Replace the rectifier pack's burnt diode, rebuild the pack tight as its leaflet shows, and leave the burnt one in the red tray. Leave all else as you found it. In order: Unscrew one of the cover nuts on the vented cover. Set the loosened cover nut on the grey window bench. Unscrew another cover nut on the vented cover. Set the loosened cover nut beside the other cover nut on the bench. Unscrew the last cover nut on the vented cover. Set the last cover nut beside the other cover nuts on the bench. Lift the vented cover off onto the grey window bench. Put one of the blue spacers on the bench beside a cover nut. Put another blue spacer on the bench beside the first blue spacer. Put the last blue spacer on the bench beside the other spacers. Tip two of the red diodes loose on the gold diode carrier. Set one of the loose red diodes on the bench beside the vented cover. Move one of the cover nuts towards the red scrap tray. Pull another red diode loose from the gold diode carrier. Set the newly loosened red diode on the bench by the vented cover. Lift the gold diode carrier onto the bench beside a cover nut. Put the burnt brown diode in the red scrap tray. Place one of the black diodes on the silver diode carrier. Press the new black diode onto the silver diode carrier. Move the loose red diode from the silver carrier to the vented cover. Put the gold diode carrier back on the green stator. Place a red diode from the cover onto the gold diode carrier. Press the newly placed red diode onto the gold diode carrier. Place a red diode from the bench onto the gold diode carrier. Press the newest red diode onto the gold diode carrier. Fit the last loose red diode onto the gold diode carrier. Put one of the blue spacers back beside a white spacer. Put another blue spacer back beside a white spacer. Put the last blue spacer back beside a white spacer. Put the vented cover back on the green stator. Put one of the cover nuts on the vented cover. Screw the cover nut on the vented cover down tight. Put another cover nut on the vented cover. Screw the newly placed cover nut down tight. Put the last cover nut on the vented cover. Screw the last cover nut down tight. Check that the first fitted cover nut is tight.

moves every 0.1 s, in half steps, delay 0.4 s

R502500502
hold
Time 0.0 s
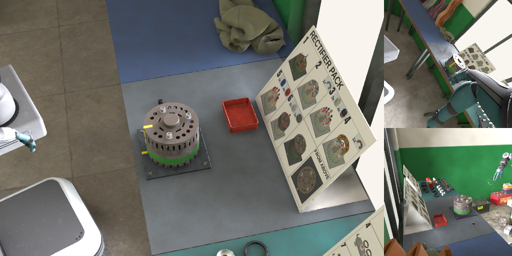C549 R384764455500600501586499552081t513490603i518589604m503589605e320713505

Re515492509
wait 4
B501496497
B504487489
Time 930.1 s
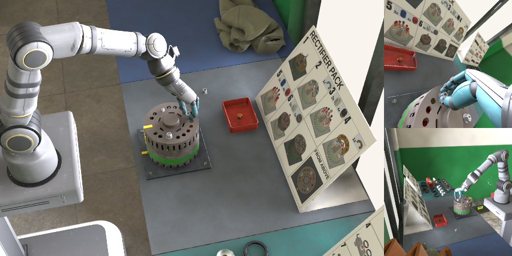C549 R488786505501600501573500432005t512531604i520547606m505549606e402708486

R500500500498570502500i499496499e554536517
R500500500500570502500t502504499
R500500500500570502500t502505499
R500500500500570502500m500494497
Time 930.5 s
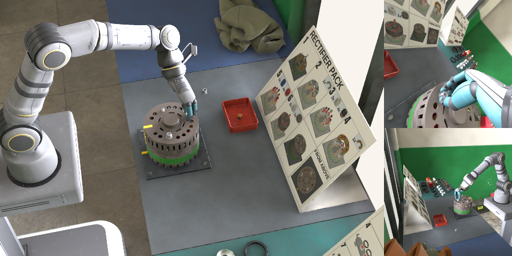C549 R488786504502600500536500407006t512530604i520548606m505549606e411712491

R500498500500568500500t501504499
R500498500500568500500t501503500m500495498
R500498500500568500500t501502500i499497499
R500498500500566500500t501501500m500496498
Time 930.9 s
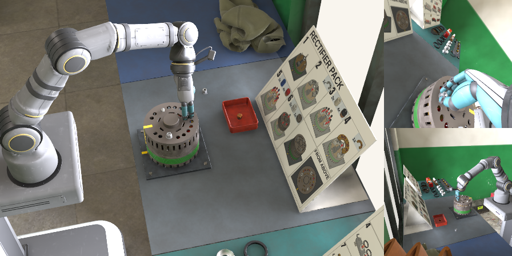C549 R488786504501600500492500400006t513530604i521547606m505549606e420718494

R500500500500556500500
R500500500500542500500i499497499
R500500500500524502500t500501499
Ri499498499
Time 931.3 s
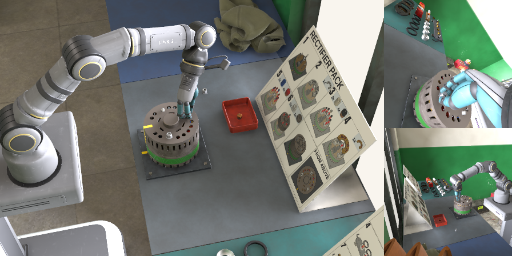C549 R488786505501600499446500416007t513529605i521548606m505549607e430728497

R500498500500502500500
Rt500501500
Rt500505499i499496499m500495498
hold
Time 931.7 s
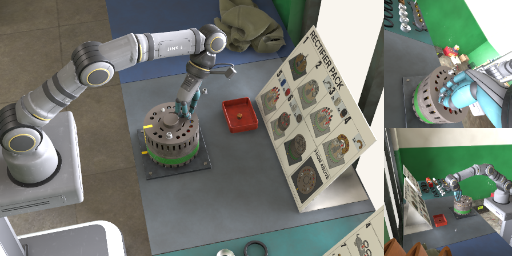C549 R488786505500600499430499428007t513529604i521548606m505549606e432731497

Rt500502499i500499499m500498499
Rt500499500i500501500m500501500
Rt500498500i500502500m500502500
Rt500497500i500502500m500502500
Rt500496500i499503500m500503500
Rt500494500i500508500m500507500
Rt500496500i500508499m500505499
Ri499505499
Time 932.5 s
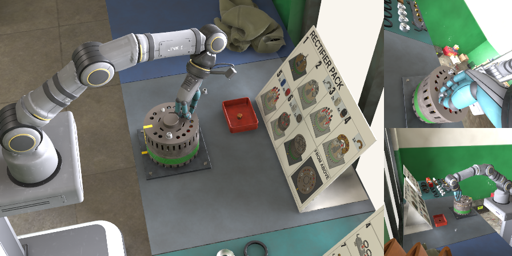C549 R488786505500600499430499428009t513528604i521549606m506551606e433732497

Ri499501500
hold
hold
hold
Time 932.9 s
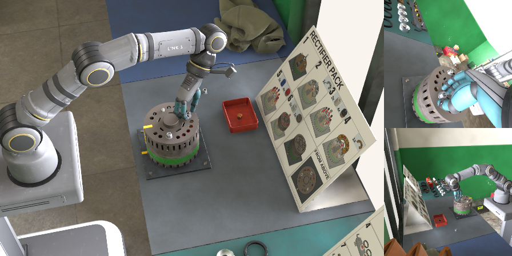C549 R487785505500600499430499428021t513523604i521557605m506556605e433732497

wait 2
R500496498500494500500
R500490498500488500500
R500486500502476500500
R500484500502460500500
R500488500500430500500
R500492498500402498500e442438484
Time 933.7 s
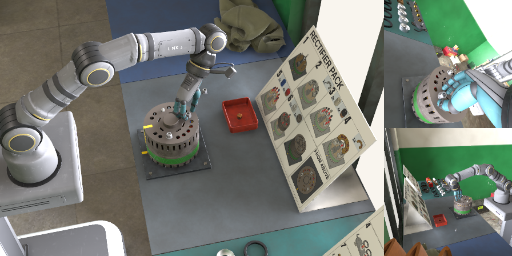C549 R487785505500600499431499428021t513523604i520556605m506557605e433731497

R500496498500384498500
R500498498500378500500
R498498500500378500500
R498498500500378500500
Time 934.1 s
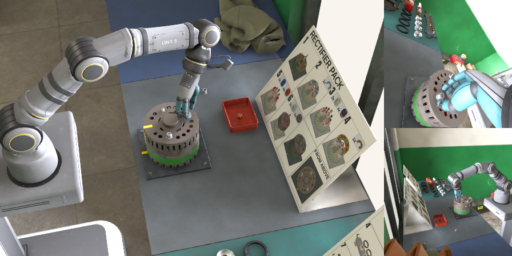C549 R488783505500600499451500413021t513523604i520556605m506557605e428727497

R498498498500378500500
R500500498500378500500
R500500498502380500500
R500500498502384500500
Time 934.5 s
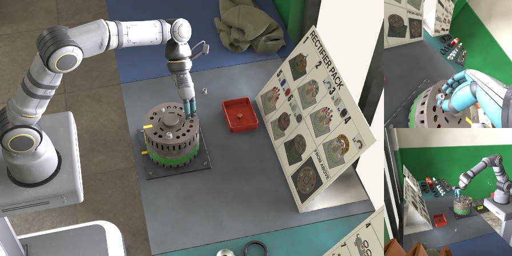C549 R488783504501600500525500403021t513523604i520556605m506557605e414714492

R500500498502396500500
R502498498502412500500
R504498498502422500500
R504498498502426500500
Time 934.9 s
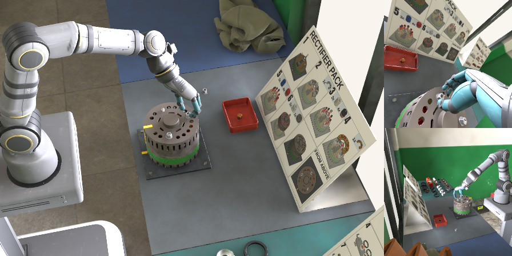C549 R488783505500600500586500449021t513523604i520556605m506557605e399707485

R504498496502426500500
R504498498502424500500
R504500498502414500500
R504500500502398500500
